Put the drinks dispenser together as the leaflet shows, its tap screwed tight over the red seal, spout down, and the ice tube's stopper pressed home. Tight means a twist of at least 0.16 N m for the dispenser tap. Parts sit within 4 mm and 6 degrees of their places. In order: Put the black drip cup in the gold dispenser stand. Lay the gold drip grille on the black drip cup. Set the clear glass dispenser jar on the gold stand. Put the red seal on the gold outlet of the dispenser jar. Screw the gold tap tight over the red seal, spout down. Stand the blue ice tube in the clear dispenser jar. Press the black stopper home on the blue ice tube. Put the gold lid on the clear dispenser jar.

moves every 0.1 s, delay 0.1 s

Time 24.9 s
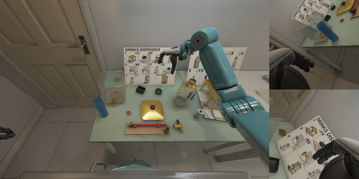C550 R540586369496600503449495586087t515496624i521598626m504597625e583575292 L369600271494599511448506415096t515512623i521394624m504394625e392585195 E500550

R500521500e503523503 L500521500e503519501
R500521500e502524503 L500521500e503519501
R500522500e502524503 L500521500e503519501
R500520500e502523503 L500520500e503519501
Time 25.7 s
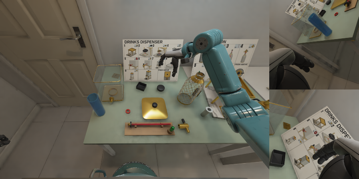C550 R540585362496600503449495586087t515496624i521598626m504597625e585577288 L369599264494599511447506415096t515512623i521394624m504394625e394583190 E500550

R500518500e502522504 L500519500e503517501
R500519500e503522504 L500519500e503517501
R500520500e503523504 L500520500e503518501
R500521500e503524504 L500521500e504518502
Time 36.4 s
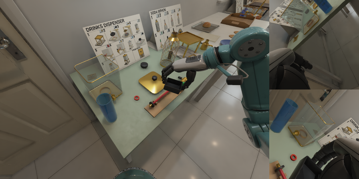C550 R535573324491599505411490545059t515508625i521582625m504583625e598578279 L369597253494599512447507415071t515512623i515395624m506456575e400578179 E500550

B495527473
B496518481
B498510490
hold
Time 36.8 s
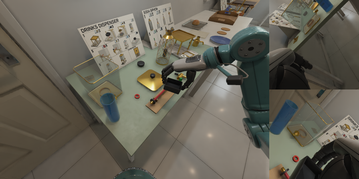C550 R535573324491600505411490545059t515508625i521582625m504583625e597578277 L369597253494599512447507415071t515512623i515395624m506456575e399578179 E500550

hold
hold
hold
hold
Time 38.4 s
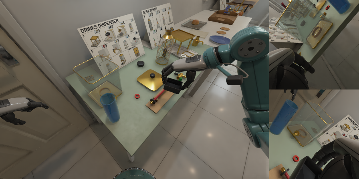C550 R535573324491600505411490545059t515508625i521582625m504583625e597578277 L390596306493598516430507429052t515499624i515409625m506456574e370573213 E500550

L517500545502505501500t500495500i500505500
L514501537502504501500t500495500i500505500
L513501533502504500500t500495500i500505500
L510501532502503500500t500496500i500505500e498489531
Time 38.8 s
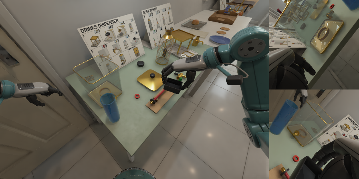C550 R535573324491600505411490545059t515508625i521582625m504583625e597578277 L398597324493598518425507434042t515493624i516415625m506456574e362560232 E500550

L509500531502503500500t500496500e508514531
L511500531502503500500t500496500e516530533
L512500531501503500500t500491499i500510499m500500499e519528535
L515500539501504501500t499500500i500502500m500500501e523523544
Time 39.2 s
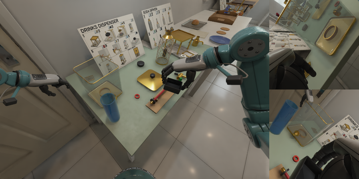C550 R535573324491600505411490545059t515508625i521582625m504583625e597578277 L402597338494598520422508438035t515488624i516419625m506456574e365563246 E500550

L518500550502506501500t500497500i500504500
L520499555502506501500t500497500i500502500
L521498555502506501500i499505500
L521498554502506501500t500496500
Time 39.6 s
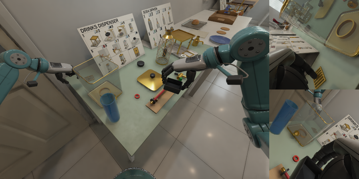C550 R535573324491600505411490545059t515508625i521582625m504583625e597578277 L410596358494597522417508445027t515483624i516425625m506456575e377571267 E500550

L520498553502506502500t500496500i500504500
L515495541502505502500t500496500i500504500
L509491526502504501500t500496500
L503493512t500496500
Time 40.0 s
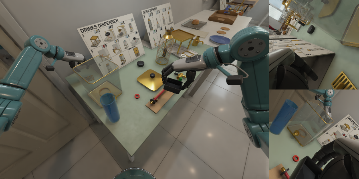C550 R535573324491600505411490545059t515508625i521582625m504583625e596578277 L418595378495597524412507452021t515479624i515429625m506456575e393565288 E500550

Lt500491499i501510498m500500498
Lt500500501i500501500m501500500
L499500500t500501500m500500501
L500500500500500500500m500500501
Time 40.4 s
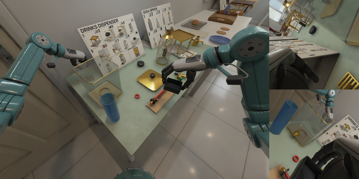C550 R535573324491600505411490545059t515508625i521582625m504583625e597578277 L419593380495597525412507453014t515474624i516434625m507456574e396563291 E500550

L501506497
L503514493i500499500
L504521490
Ri499489499m501494499 L505524490
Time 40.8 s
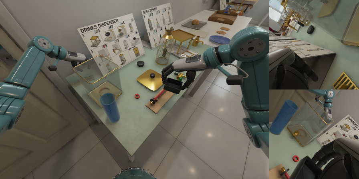C550 R535573324491600505411490545059t515508625i521582625m504583625e597578277 L419597378495597525412507453017t515476624i515431625m506456575e395565289 E500550

L503524493
L501521497
L500517499
L501512500
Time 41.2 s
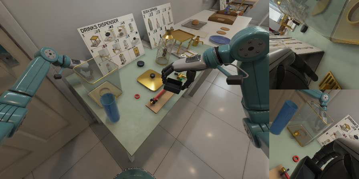C550 R535573324491600505411490545059t515508625i521582625m505583625e597578277 L420607375495597525412507453017t515476624i515431625m506456575e395571286 E500550

L501507500
L500503500
hold
hold
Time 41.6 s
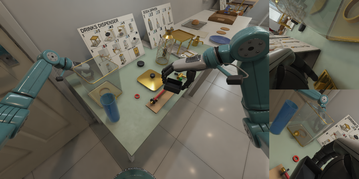C550 R535573324491600505411490545059t515508625i521582625m505583625e597578277 L421609375495597525412507453017t515476624i515431625m506456575e395572285 E500550

Lt500496500i500505500
hold
Li500505500
Lt500497500i500505500
Lt500497500i500505500
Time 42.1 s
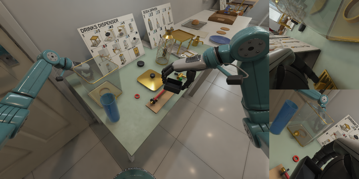C550 R535573324491600505411490545059t515508625i521582625m505583625e597578277 L420609375495597525412507453010t515472624i515436625m506456574e395572285 E500550

Lt500497500i500505500
Lt500497500i501505500
Lt500497500i501505500
Lt500497500i501505500
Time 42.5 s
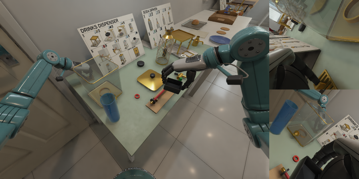C550 R535573324491600505411490545059t515508625i521582625m505583625e597578277 L420609375495597525412507453004t515468624i516442626m506456574e395572285 E500550

Lt499497500i500505500
Lt499497500i500505499
Lt500496500i500504499
Lt500496500
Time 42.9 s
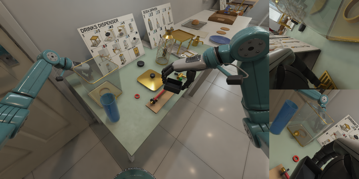C550 R535573324491600505411490545059t515508625i521582625m505583625e597578277 L420609375495597525412507453000t515465624i516448626m506456574e395572285 E500550

Lt501498499i501503499
Lt501495498i501507497m500500498
Lt501491497i502511496m500500497
L500499500m500500497
L500496500m500500497
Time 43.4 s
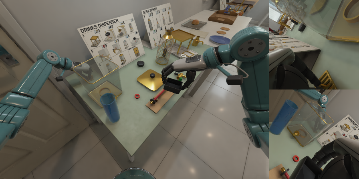C550 R535573324491600505411490545059t515508625i521582625m505583625e597578277 L420609375495597525412507453000t515464624i517449625m506456573e395572285 E500550

L500492500m500500497
L501487500m500500497
L501482500
L500476499m500500497
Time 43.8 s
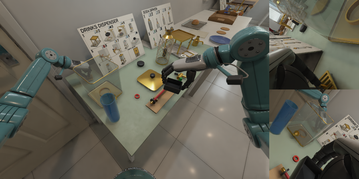C550 R535573324491600505411490545059t515508625i521582625m505583625e597578277 L421606375495597525412507453000t515464624i517450625m506456569e395571285 E500550

L499475499
L499480500m500500497
L500487500
Lm500499497
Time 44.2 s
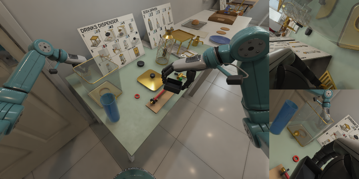C550 R535573324491600505411490545059t515508625i521582625m505583625e597578277 L420597375495597525412507453000t515464624i517450625m506456566e394568287 E500550

hold
hold
L500486497
L500470493
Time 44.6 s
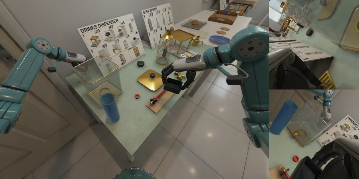C550 R535573324491600505411490545059t515508625i521582625m505583625e597578277 L421596375495597525412507453000t515464624i517450625m506455563e393567287 E500550

L501454489
L502446487
L501444486
L500446485
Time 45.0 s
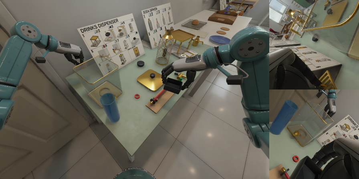C550 R535573324491600505411490545059t515508625i521582625m505583625e597578277 L421578371495597525412507453000t515464624i517450625m506455563e390562287 E500550

L499449479e490478499
L500454470
L500465460
L500476452
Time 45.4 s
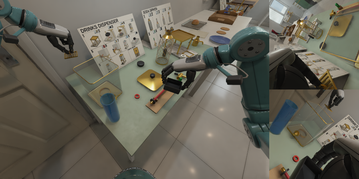C550 R535573324491600505411490545059t515508625i521582625m505583625e597578277 L421556362494597525412507453000t515464624i517450625m506455563e386553287 E500550

L499491446
L499504444499500500500
L500518447
L500529454
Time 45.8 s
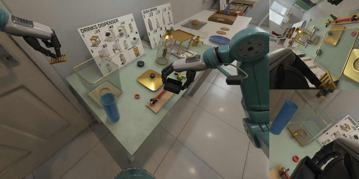C550 R535573324491599504411490545059t515508625i521582625m505583625e597578277 L420551340494597525412507453000t515464624i517450625m506455563e376555275 E500550

L499540463
L499546472
L500541479t502490497i501508497
Rt502517498m499494499 L500530485
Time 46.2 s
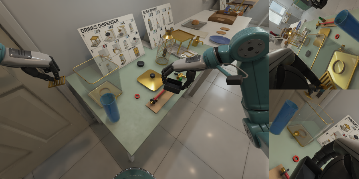C550 R535573324491599505411490545059t515508625i521582625m505583625e597578277 L420567323494597525412507453000t515464624i517450625m506455563e366560254 E500550

L500517491
hold
hold
hold
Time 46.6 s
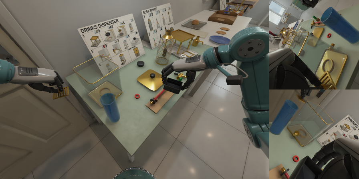C550 R535573324491599505411490545059t516508624i521582625m504583625e597578277 L420575319494597525412507453000t515463624i517449625m506455563e365563246 E500550

hold
R500496500e503494499 L501495499e499494499
R500489499e506485497 L501488498e498485497
R500482498501500500500t500517499e507476495 L501482498501500500500e498476495
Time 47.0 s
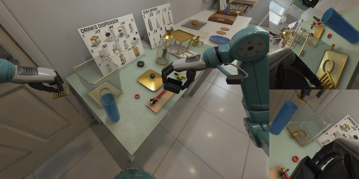C550 R535573324491600505411490545059t516508624i521582625m504583625e597578277 L420574319494597525412507453000t515463624i517449625m506455563e365563247 E500550

R500477499e506471495 L500477498e498472496
R500473500e504468497 L500472499e499472499
R500475500e502471496 L500475500e501475499
R500478500e501473495 L500478500e501477499
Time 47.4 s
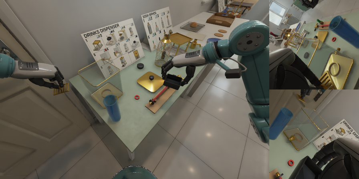C550 R535571328491599505411490545059t516508624i521582625m504583625e599574280 L420572323494597525412507453000t515463624i517449625m506455563e364560250 E500550

R500479499e501475495 L500479500e502479499
R500479500e501475495 L500479501e502480499
R500480500t499517499m501494499e500476495 L500480501e502480499
R500481500e500476495 L500481500e502480498
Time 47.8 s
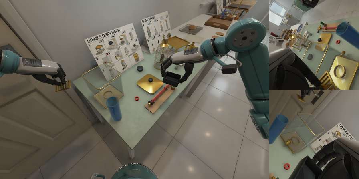C550 R535571332491599505411490545059t516508624i521582625m504583625e600572282 L420572327494597525412507453000t515463624i517449625m506455563e365560254 E500550

R500481500e500476495 L500480500e502480498
R500480500e500476495 L500480500e502480499
R500481501e500476496 L500481500e502480499
R500482501e500477496 L500481500e502480499
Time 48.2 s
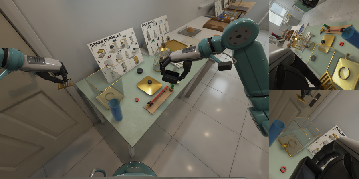C550 R535572336491599505411490545059t515508624i521582625m504583625e600571283 L420573331494597525412507453000t515463624i517449625m506455563e366560257 E500550

R500484501e500479495 L500484501e502481498
R500490500e500484494 L500490501e502485498
R500497500499500500500e501492497 Le501493499
L500500500
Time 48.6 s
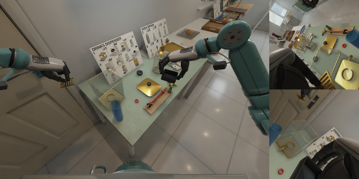C550 R535574339491599505411490545059t515508624i521582625m504583625e600570284 L420575334494597525412507453000t515463624i517449625m506455563e366561259 E500550

R500500501
hold
hold
L500499500499500500500 B500499500
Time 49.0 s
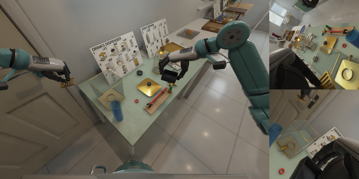C550 R535574339491600504411490545059t515508624i521582625m504583625e600569284 L420575334494597525412507453000t515463624i517449625m506455563e366560259 E500550

B501496501
L500500500500500500500 B503492503
B506486504
B508481505
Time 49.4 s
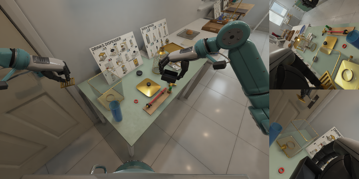C550 R535574339491600504411490545059t515508624i521582625m504583625e599569284 L420575334495597525412507453000t515463624i517449625m506455563e366560259 E500550

B509476507
L501499500 B510472509
Rt502517498i500490499m500494499 B512467510
B514463511
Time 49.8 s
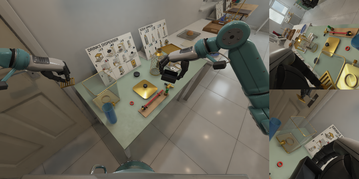C550 R535574339491600504411490545059t515508624i521582625m504583625e598569283 L420575334495597525412507453000t515463624i517449625m506455563e365560259 E500550

B516459513
B518455514
B519451515
B521448515
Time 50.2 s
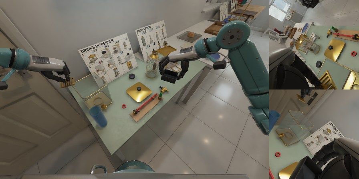C550 R535574339491600504411490545059t516508624i521582625m504583625e598569283 L420575334495597525412507453000t515463624i517449625m506455563e364560259 E500550

B522445516
B523442518
B523439519
B524438519
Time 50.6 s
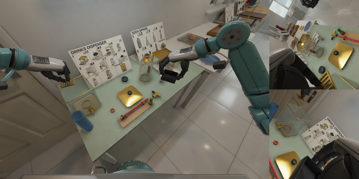C550 R535574339491600504411490545059t516508624i521582625m504583625e597569282 L420575334495597525412507453000t515463624i517449625m506455563e363560258 E500550

B525436519
B526435519
B526434520
B526434520
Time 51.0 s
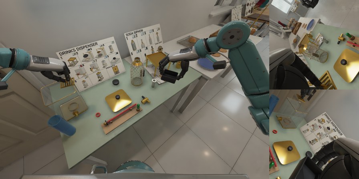C550 R535574339491600504411490545059t516508624i521582625m504583625e597569282 L420575334494597525412507453000t515463624i517449625m506455563e363560258 E500550

B526433520
B526433520
B526434520
B526436520
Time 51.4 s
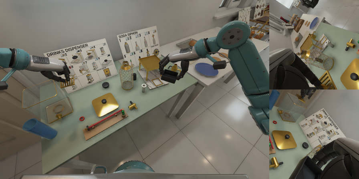C550 R535574339491600504411490545059t516508624i521582625m504583625e596569282 L420575334494597525412507453000t515463624i517449625m506455563e363560258 E500550

B525437520
B524439519
B523441518
B522443517
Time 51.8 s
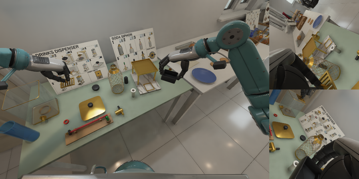C550 R535574339491600504411490545059t516508624i521582625m504583625e597569282 L420575334494597525412507453000t515463624i517449625m506455563e363560258 E500550

B521446516
B520450515
B519453514
B517457513
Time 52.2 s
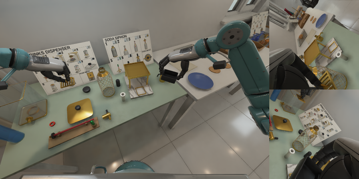C550 R535574339491600504411490545059t516508624i521582625m504583625e597569282 L420575334494597525412507453000t515463624i517449625m506455563e364560258 E500550

B515461512
Rt500517499 B513465511
B511469509
B510474507
